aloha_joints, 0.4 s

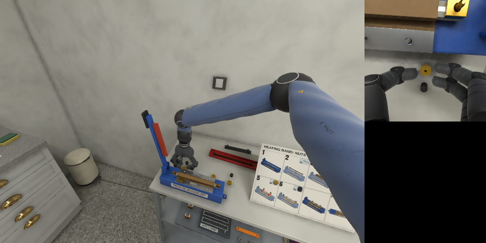R joints 98 4 -121 85 -60 10 92, 780 104 25, 0 0 -100, 18 98 0, 29, tips 0 -26 159, 15 25 160, -15 25 160. Torso joints 727. Camera 146 12 764, 83 14 -54, 16 -99 0
[1.705, 0.075, -2.116, 1.488, -1.049, 0.168, 1.608, 0.19, 0.000, -0.026, 0.159, 0.015, 0.025, 0.160, -0.015, 0.025, 0.160, 0.727]

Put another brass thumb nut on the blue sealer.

[1.696, 0.075, -2.118, 1.486, -1.045, 0.159, 1.607, 0.19, 0.000, -0.026, 0.159, 0.015, 0.025, 0.160, -0.015, 0.025, 0.160, 0.727]
